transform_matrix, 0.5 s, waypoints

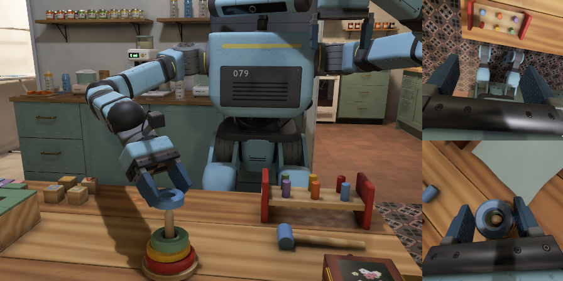R 833 -157 158, 45 60 -67, 80 -60 0, 61. L 599 167 420, 0 0 -100, 0 -100 0, 94. Camera 1405 2 410, -96 -14 -26, -14 99 0
right matrix: 0.401 0.800 0.447 0.833 0.534 -0.600 0.595 -0.157 0.744 0.000 -0.668 0.158; gripper: 0.061
left matrix: 1.000 0.000 0.000 0.599 0.000 -1.000 0.000 0.167 0.000 0.000 -1.000 0.420; gripper: 0.094

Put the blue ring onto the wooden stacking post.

right matrix: 0.400 0.800 0.448 0.833 0.535 -0.600 0.594 -0.158 0.744 0.002 -0.668 0.136; gripper: 0.051
left matrix: 1.000 0.000 0.000 0.599 0.000 -1.000 0.000 0.166 0.000 0.000 -1.000 0.421
